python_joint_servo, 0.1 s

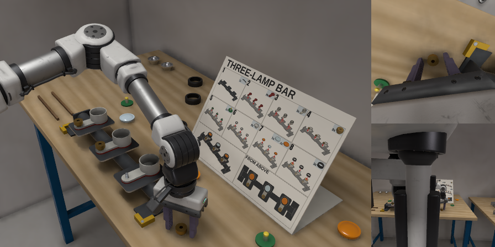R joints -14 98 107 111 88 72 56, 597 -289 17, -1 0 -100, -48 88 0, 50. Torso joints 683. Base. Camera 233 -810 711, 50 68 -54, 80 -59 -1
arm.servo_j([-0.249, 1.704, 1.860, 1.936, 1.537, 1.251, 0.976])
arm.gripper.move(0.050)
torso.move(0.683)
base.move(0.000, 0.000, 0.000)

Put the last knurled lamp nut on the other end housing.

arm.servo_j([-0.249, 1.704, 1.860, 1.936, 1.537, 1.251, 0.967])
arm.gripper.move(0.010)
